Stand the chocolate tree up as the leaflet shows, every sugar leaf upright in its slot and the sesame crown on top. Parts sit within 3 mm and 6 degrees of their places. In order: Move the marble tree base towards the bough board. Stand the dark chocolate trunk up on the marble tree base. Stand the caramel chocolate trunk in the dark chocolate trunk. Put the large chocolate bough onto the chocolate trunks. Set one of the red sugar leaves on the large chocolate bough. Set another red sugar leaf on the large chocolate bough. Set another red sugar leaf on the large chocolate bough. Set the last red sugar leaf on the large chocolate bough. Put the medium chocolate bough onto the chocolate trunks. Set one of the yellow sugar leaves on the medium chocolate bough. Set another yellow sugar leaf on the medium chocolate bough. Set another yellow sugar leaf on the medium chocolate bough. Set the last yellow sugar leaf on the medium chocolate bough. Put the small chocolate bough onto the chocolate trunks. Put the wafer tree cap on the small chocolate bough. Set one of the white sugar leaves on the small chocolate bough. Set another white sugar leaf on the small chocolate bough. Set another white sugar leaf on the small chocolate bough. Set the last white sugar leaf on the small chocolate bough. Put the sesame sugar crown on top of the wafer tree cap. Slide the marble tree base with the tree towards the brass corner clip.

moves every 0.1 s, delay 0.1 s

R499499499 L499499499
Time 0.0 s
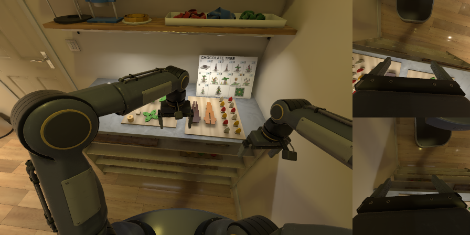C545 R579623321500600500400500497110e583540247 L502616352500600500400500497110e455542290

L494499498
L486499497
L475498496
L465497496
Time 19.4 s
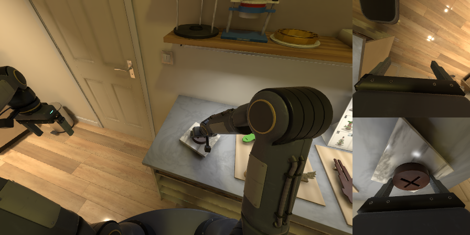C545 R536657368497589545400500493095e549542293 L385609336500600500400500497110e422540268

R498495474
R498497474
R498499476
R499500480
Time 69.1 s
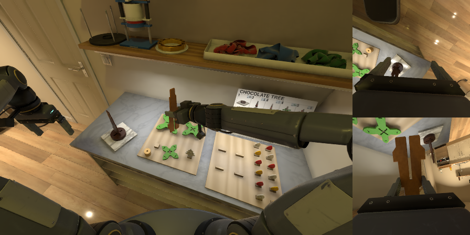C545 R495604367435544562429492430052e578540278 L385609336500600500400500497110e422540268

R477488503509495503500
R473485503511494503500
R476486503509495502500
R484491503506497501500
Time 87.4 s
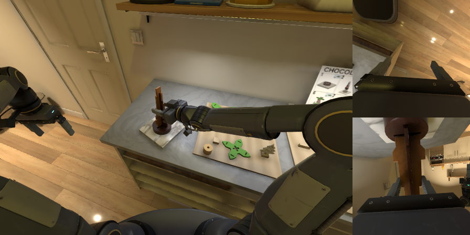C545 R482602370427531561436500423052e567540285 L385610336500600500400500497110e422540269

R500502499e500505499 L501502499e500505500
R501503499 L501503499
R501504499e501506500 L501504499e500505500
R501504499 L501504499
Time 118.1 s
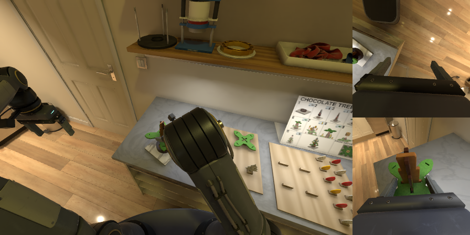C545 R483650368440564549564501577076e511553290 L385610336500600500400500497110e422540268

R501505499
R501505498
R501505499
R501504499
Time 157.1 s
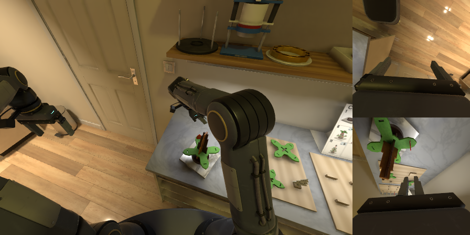C545 R542624367556583503495500600014e534546296 L385610336500600500400500497110e423540268

R543498485500505499508
R543498484500505500500
R545497483500505500500
R544496483500505500500
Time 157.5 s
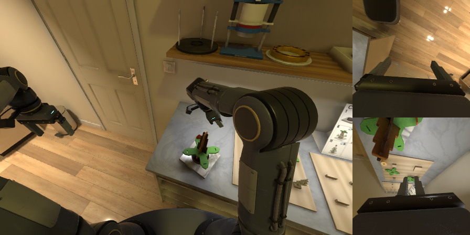C545 R561623361556583499502500600022e545542292 L385610336500600500400500497110e422540268

R542497484500505500500
R543498485500505500500
R542500485500505500500
R543506486501505499500
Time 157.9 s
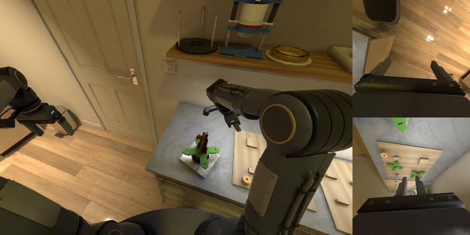C545 R576622355556583495508500600022e551540289 L385610336500600500400500497110e422540268

R543514486500505499500
R541519487500505500500
R539520487500505500500
R540521486500505500500
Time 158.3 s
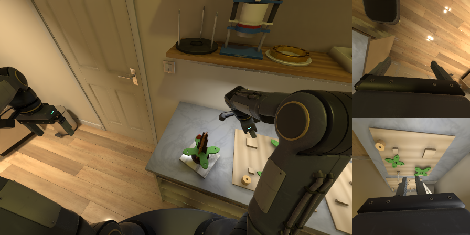C545 R596630349556582490517500599022e558540289 L385610336500600500400500497110e422540268

R538521487500505500500
R540521488501505500500
R540521489501505500500
R539520489500505500500
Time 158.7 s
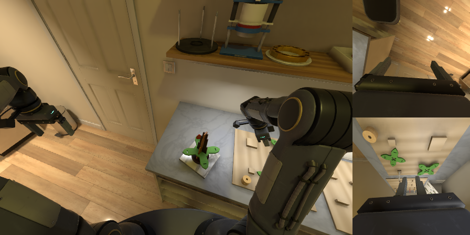C545 R612639345555582486524500597022e562543293 L385610336500600500400500497110e422540268

R539520489500505500500
R538520489500505500500
R535519489500504500500
R528515491501503500500
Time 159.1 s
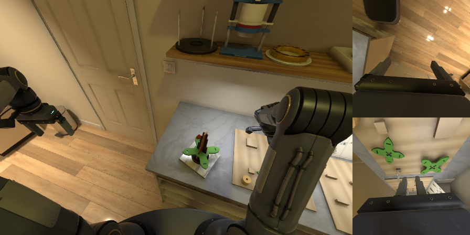C545 R628648340554582482531501595022e567547301 L385610336500600500400500497110e422540268

R518509494501502500500
R508503497
hold
hold
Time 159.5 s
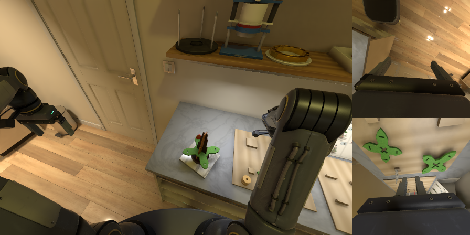C545 R633650339553582481533500594022e569549302 L385610336500600500400500497110e422540268

hold
hold
hold
R499499499
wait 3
B499498500
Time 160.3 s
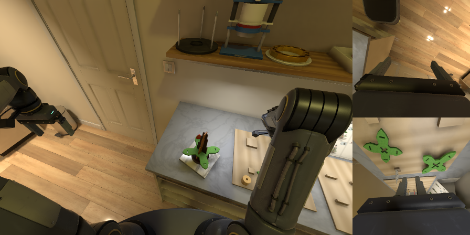C545 R633650339553582481533500594022e569549302 L385610336500600500400500497110e422540268

R500500499 B497493500
B495484500
B492475500
B488467499
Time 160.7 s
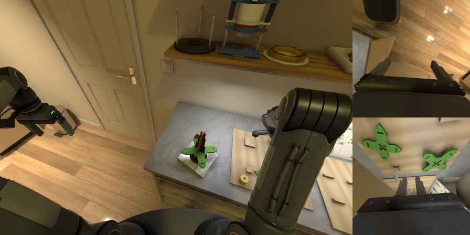C545 R633650339554582481533500594022e570549302 L385610336500600500400500497110e423540268

B485460499
B483453499
B481446499
B479442499
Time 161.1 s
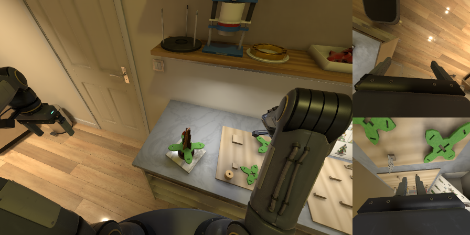C545 R633650339554582481533500594022e567549303 L385610336500600500400500497110e420540269

B478438499
B476435499
B476433499
B475432499
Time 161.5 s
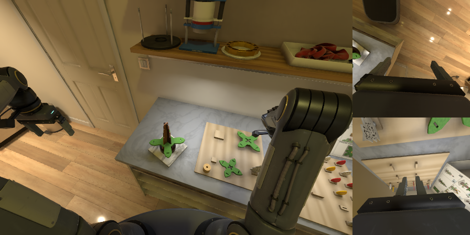C545 R633650339553582481533500594022e569549302 L385610336500600500400500497110e422540268

B476434499
B476434499
B478437499
B480442499
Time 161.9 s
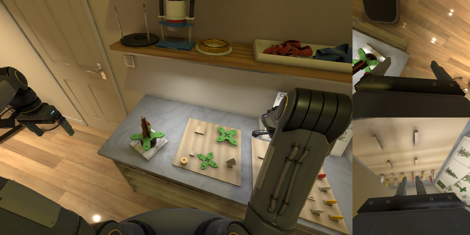C545 R633650339553583481533500594022e568549303 L385610336500600500400500497110e421540269

B481446499
B482452500
B485459500
B488465499
